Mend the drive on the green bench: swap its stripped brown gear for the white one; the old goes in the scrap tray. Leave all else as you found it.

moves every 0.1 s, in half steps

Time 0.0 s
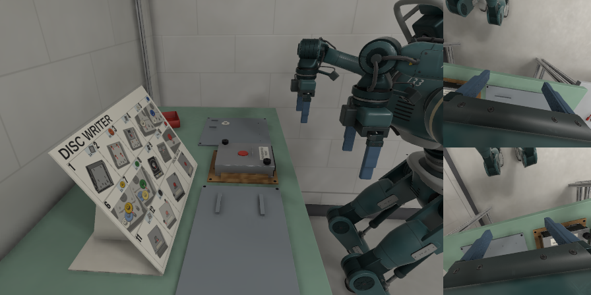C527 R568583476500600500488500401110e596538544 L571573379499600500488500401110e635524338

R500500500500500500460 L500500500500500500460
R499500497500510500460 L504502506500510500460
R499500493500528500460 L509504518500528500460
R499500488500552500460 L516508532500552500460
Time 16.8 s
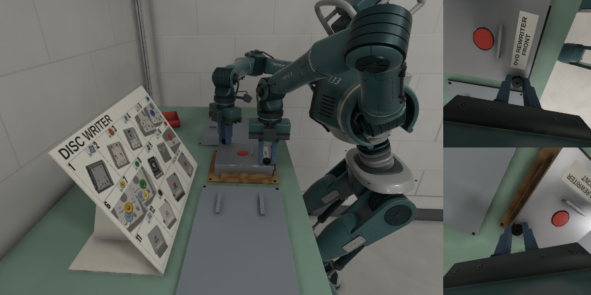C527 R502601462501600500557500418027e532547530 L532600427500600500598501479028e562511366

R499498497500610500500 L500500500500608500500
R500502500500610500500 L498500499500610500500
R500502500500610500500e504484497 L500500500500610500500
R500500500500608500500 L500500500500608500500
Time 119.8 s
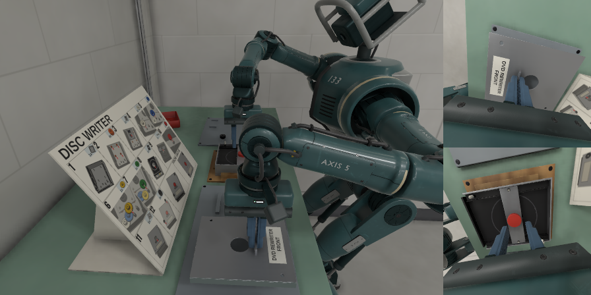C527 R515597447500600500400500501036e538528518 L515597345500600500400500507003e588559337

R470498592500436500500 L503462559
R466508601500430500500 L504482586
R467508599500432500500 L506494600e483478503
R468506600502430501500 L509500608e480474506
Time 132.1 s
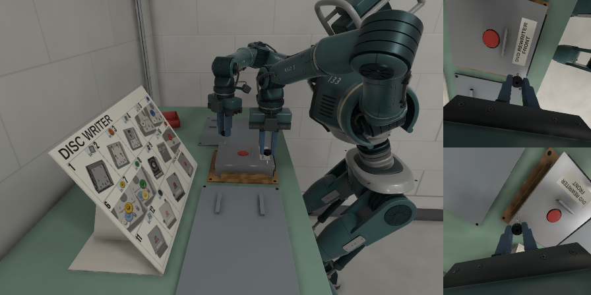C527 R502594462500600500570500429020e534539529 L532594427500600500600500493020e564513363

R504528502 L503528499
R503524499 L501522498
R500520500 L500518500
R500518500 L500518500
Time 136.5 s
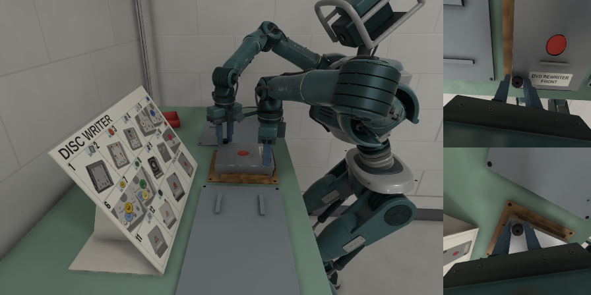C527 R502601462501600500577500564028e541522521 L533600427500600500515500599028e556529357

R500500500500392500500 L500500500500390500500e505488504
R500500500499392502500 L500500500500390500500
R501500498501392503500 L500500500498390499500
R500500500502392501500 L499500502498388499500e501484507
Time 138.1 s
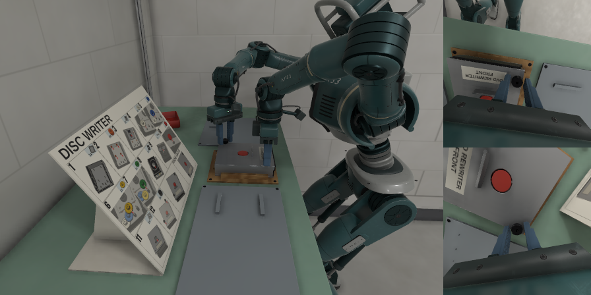C527 R502600462500600500424500435028e534539529 L532600427500600500495500400028e561514365

R500500500500392500500 L500498500500390500500e502496501
R500500500500392500500 L502500501500388500500e501504498
R500500500502390501500 L500500500498388499500e501498503
R500500500502392501500 L500502500498388499500e498504499
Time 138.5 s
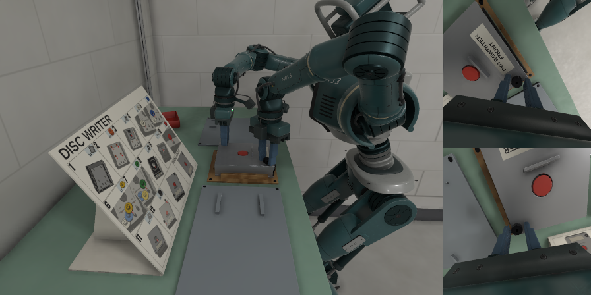C527 R502601462500600500484500401028e533542530 L533600427500600500562500421028e561513365

R500500500500392500500 L500500500500388500500
R500500500500394500500 L500500500500390500500e507484510
R501500498499398502500 L500500500500396500500
R500500500500436500500 L500500500500434500500
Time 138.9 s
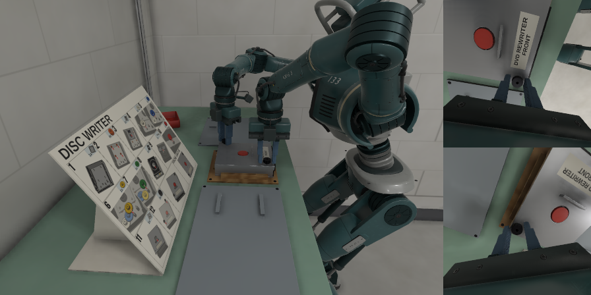C527 R502601462500600500557500418028e533544530 L532600427500600500599500490028e562511367

R500500500500476500500 L500500500500476500500
hold
hold
R500500500500546500486 L500500500500546500486
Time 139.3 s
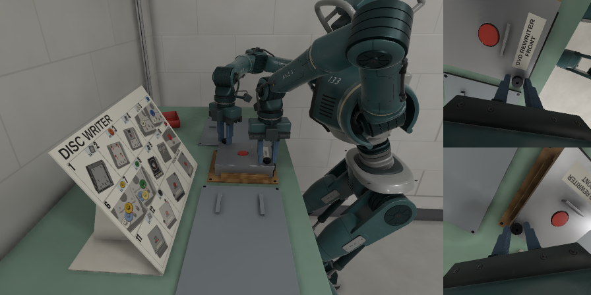C527 R502601462500600500563500423028e533545530 L533600427500600500600500497028e562510367

R500500500500590500500 L500500500500590500500
R500500500500606500500e504482497 L500500500500608500500
R500500500500606500500 L500500500500608500500
R500500500498608499500 L500500500502610501500e490532480
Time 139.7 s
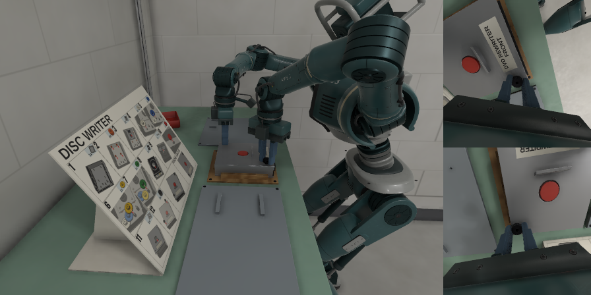C527 R502601462500600500491500400020e533542530 L533600427500600500569500427021e560515364

R500500500498608499500 L500500500502610501500
R500500500500608500490 L500500500500610500490
R500500500498610499500 L500500500500612500500
R500500500498608499500 L500500500500610500500e493526488
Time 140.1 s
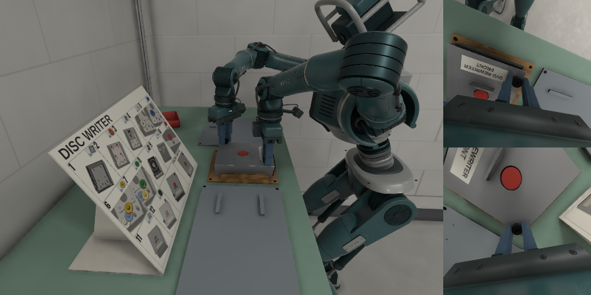C527 R502601462500600500423500436020e534539530 L533600427500600500495500400021e559520361

R500500500500608500500 L500500500500610500500
R500500500500608500500e507478494 L500500500501610498500
R500500500500608500500 L500500500501610498500
R500502500500608500500 L500500500503610499500
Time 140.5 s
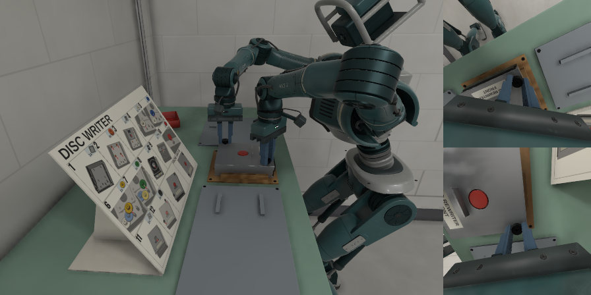C527 R502601462500600500400500510020e535536528 L533600427500600499424500435021e557524359

R498502499498608499500 L500500500502610501500e495522491
R498502499500608500500 L500500500502608501500
R498502499499608502500 L500500500501608498500
R500502500499608502500 L500500500501610498500e495516496
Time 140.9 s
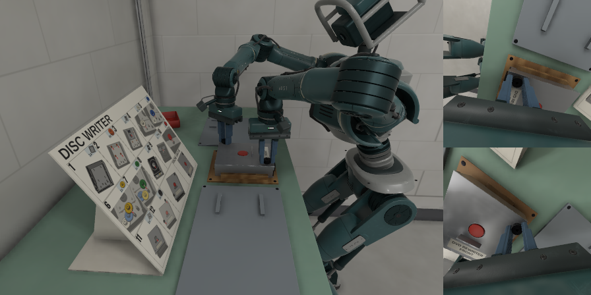C527 R502601462500600500437500578020e536532527 L533600427500600500400500509021e556528358

R500502500500608500500 L500500500501610498500
R497502501500608500500e511476490 L500500500500610500500
R497502501500606500500 L500500500500610500500e502496501
R497502501500608500500 L500500500501610498500
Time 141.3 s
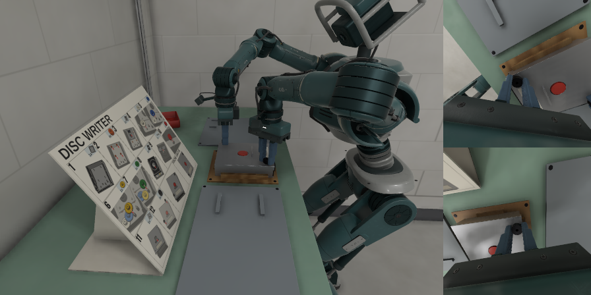C527 R502601462500600500511500599020e538528525 L532600427500600500437500578021e556530357

R497502501500608500500 L500500500500610500500
R499502502500608500500 L500500500500610500500e500498500
R499502502500608500500 L500500500500610500500
R499502502500608500500 L500500500501610498500
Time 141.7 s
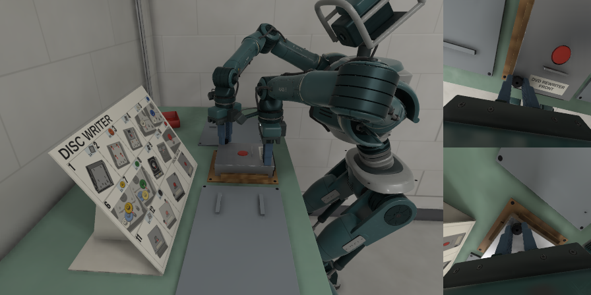C527 R502601462501600500571499570020e540523522 L532600427500600500502500600021e556529357

R499502502499610502500 L500500500501610498500
R498502504499610502500 L500500500501610498500
R498502504500602500500 L500500500502604501500
R498502504500564500500 L501500498502566501500
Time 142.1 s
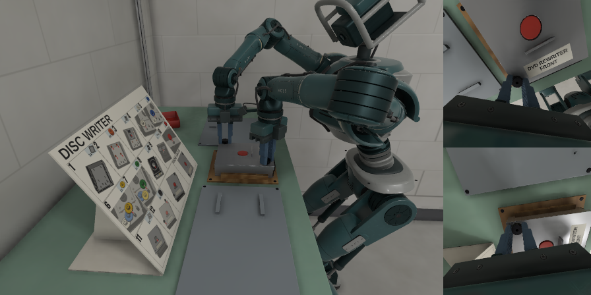C527 R502601462500600500600500499020e543519519 L532600427500600500573501569021e555531357

L501500498501524498500
hold
hold
R499502502500456500510 L501500498500454500510e502500501
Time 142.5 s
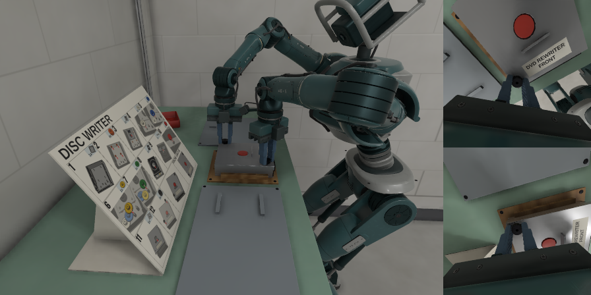C527 R502601462500600500600500492020e544518518 L532600427500600500578500562022e555531356

R499502502502412501508 L500500500500410500507e506480507
R499502502502390501500 L500500500500390500500
R500498500500390500500 L500500500498390499500
R500500500500392500500 L500500500500390500500
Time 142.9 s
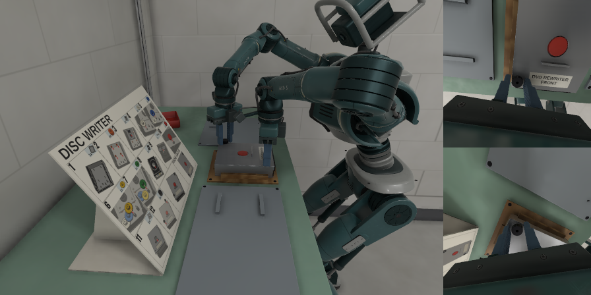C527 R502601462500600500577500564028e540523522 L533600427500600500511500599028e557527358

R500500500500392500500e490518511 L500500500500390500500
R503500499502390501500 L502500501500390500500
R500498500502390501500 L500500500498390499500
R500500500500390500500 L499500502500388500500e501486507
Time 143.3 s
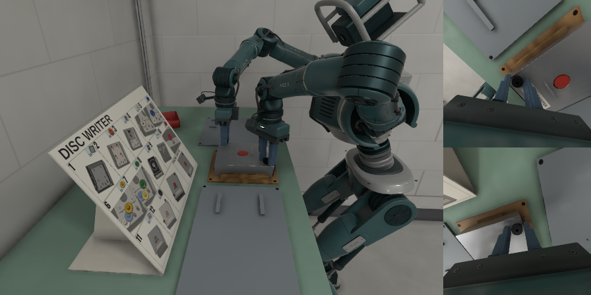C527 R502601462500600500508500600028e538527525 L533600427500600500436500577028e558523360

R500502500500392500500 L500500500500388500500
R501502498500392500500 L500500500500390500500e504488506
R500500500500392500500 L500500500498392499500
R500500500500392500500 L500500500498390499500
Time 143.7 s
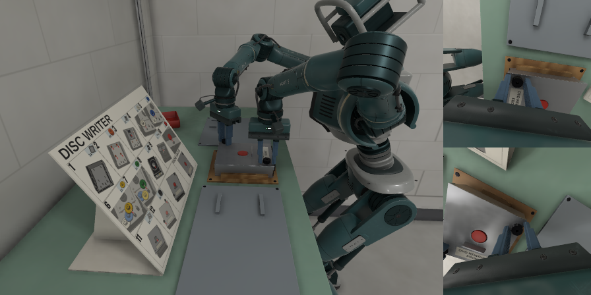C527 R502601462500600500442500581028e536532527 L533600427500600500401500516028e559520361

R500500500500394500500 L500500500500392500500
R500500500502390501500 L500500500500390500500
R500500500502390501500e496512505 L500500500500390500500e507476514
R500500500500390500500 L500498500500390500500e507484510
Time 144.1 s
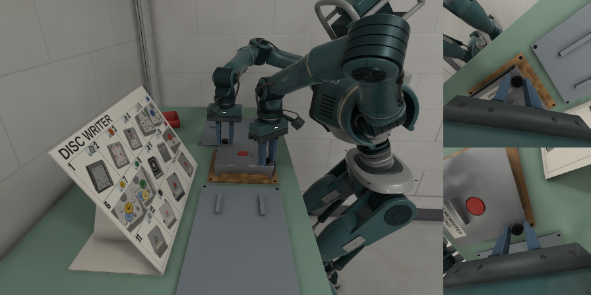C527 R502601462500600500400500506028e535536528 L533600427500600500426500433028e560514364

R500500500500392500500 L502500501498390499500e500500500
R500500500500392500500 L500500500498390499500e498504499
R500500500500390500500 L500500500500388500500e499504497
R500500500500392500500 L500500500499390502500e500498500
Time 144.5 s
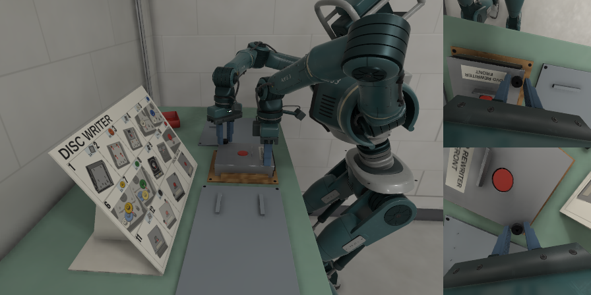C527 R502601462500600500426500433028e534539529 L533600427500600500497500400028e561514364

R501500498500392500500 L500500500500392500500e503494504
R500500500502390501500 L500500500500390500500e502498501
R500500500502392501500 L500500500500390500500e502498501
R501500498500392500500 L500500500500390500500e500502500
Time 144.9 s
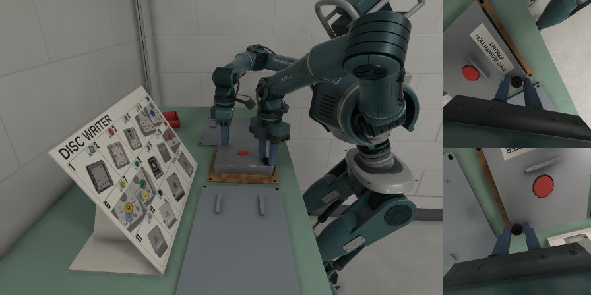C527 R502601462500600500496500400028e533542530 L533600427500600500570500429028e561513365

R500500500500392500500 L500500500500390500500
R500500500500392500500 L500500500500390500500e507482514
R500500500500398500500 L500500500498398499500
R500500500500434500500 L500500500498434499500
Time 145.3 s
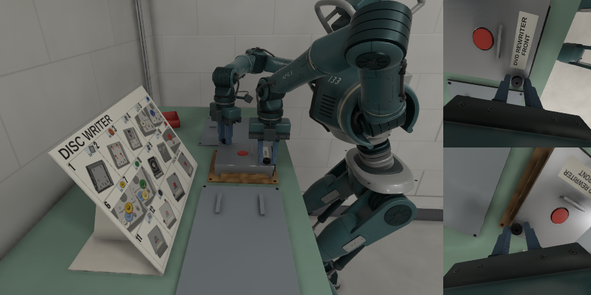C527 R502601462501600500564499424028e533545530 L533600427500600500600500495028e562510367

L500500500500474500500
hold
hold
R500500500500544500486 L500500500500546500487
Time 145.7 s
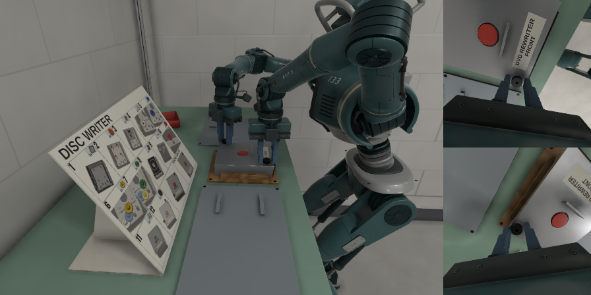C527 R502601462500600500565499424028e532545530 L533600427500600500600500497028e562509368

R500500500500588500500 L500500500500590500500
R500500500500606500500 L500500500500608500500
R500500500500608500500e504482497 L500500500500610500500e489534477
R500500500500610500500 L500500500500610500500
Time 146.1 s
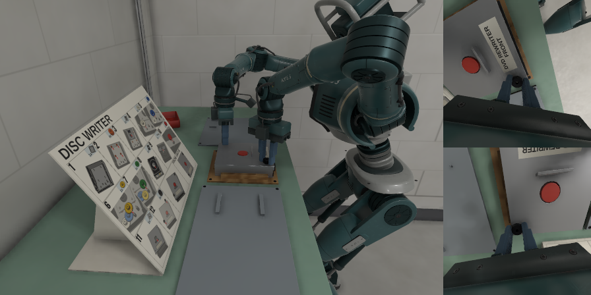C527 R502601462500600500494500400020e533543530 L533600427500600500569500427021e560515364

R500500500500610500500 L500502500500610500500
R500500500500608500490 L500502500501610498500
R500500500498610499500 L500502500501612498500
R500500500498610499500 L500502500500610500490e492526485
